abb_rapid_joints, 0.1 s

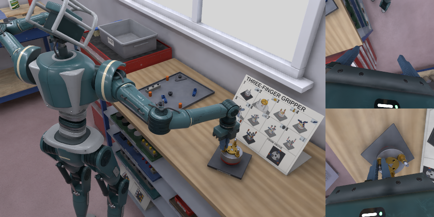R joints 94 125 -99 81 -92 84 -97, 91 -715 99, 0 0 -100, 80 -60 0, 11. L joints 117 65 -90 126 -66 103 -91, 331 248 287, 0 0 -100, -42 91 0, 110. Torso joints 477. Base. Camera -896 -809 1023, 75 29 -60, 36 -93 -1
T_ROB_R: MoveAbsJ [94.3,125.1,-98.9,81.4,-91.9,84.2,-96.8], vmax, fine, tool0;
T_ROB_R: g_MoveTo 10.7;
T_ROB_L: MoveAbsJ [117.0,64.6,-90.0,125.5,-66.2,102.7,-91.4], vmax, fine, tool0;
T_ROB_L: g_MoveTo 110.0;
Set_torso [477.0];
Set_base [0.0,0.0,0.0];

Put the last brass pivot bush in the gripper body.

T_ROB_R: MoveAbsJ [94.3,125.3,-98.9,81.7,-91.9,84.2,-96.5], vmax, fine, tool0;
T_ROB_R: g_MoveTo 25.7;
Set_base [0.0,-0.1,0.0];
